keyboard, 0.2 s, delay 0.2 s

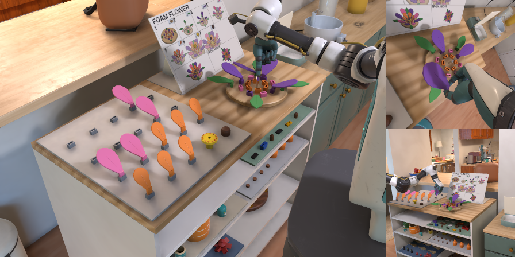R 208 628 1169, -5 94 -35, 20 35 92, 4, tips 15 32 124, 16 59 125, 6 45 63, -10 42 56, -22 42 51. Base. Camera 774, -1 59 81, 100 2 0

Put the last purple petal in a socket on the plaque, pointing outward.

> a1 r4 w5 i1 q8 j1 x4
